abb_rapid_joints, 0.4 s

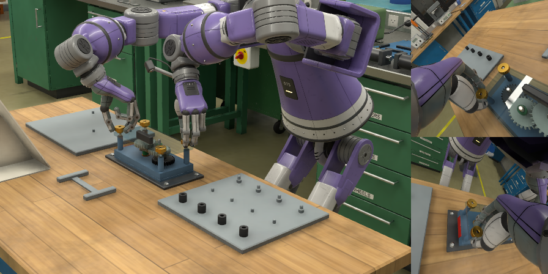R joints 118 13 -94 42 125 -105 -117, 552 -85 93, 1 0 -100, -86 51 -1, 21, tips 15 27 124, 24 64 126, 6 62 126, -10 40 66. L joints 137 17 -115 108 86 -100 154, 473 89 92, 0 0 -100, -37 -93 0, 19, tips 15 -30 124, 24 -64 126, 6 -63 125, -10 -40 64. Torso joints 404. Base. Camera 1408 1310 662, -59 -73 -34, -78 63 1
T_ROB_R: MoveAbsJ [118.1,13.2,-94.4,41.6,125.2,-105.2,-117.5], vmax, fine, tool0;
T_ROB_R: g_MoveTo 20.6;
T_ROB_R: Set_thumb [14.9,27.2,124.3];
T_ROB_R: Set_index [24.0,63.7,125.9];
T_ROB_R: Set_middle [6.0,61.9,126.1];
T_ROB_R: Set_ring [-9.8,40.0,66.0];
T_ROB_L: MoveAbsJ [137.2,17.3,-114.9,107.7,86.1,-100.4,154.4], vmax, fine, tool0;
T_ROB_L: g_MoveTo 18.9;
T_ROB_L: Set_thumb [15.4,-29.5,124.2];
T_ROB_L: Set_index [23.6,-64.3,125.5];
T_ROB_L: Set_middle [5.9,-62.7,125.0];
T_ROB_L: Set_ring [-9.8,-40.1,64.5];
Set_torso [404.3];
Set_base [0.0,0.0,0.0];

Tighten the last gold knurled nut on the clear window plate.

T_ROB_R: MoveAbsJ [120.0,34.5,-96.1,74.3,126.1,-68.9,-68.4], vmax, fine, tool0;
T_ROB_R: g_MoveTo 2.9;
T_ROB_R: Set_thumb [16.9,46.2,118.3];
T_ROB_R: Set_index [22.0,52.7,121.9];
T_ROB_R: Set_middle [6.0,51.9,121.1];
T_ROB_R: Set_ring [-9.8,40.1,60.7];
T_ROB_L: MoveAbsJ [142.5,30.4,-119.9,126.1,62.3,-79.9,119.4], vmax, fine, tool0;
T_ROB_L: g_MoveTo 3.3;
T_ROB_L: Set_thumb [16.3,-48.7,118.2];
T_ROB_L: Set_index [22.6,-54.2,122.5];
T_ROB_L: Set_middle [5.9,-53.7,122.0];
T_ROB_L: Set_ring [-9.8,-40.1,60.5];
Set_base [0.1,0.1,0.0];
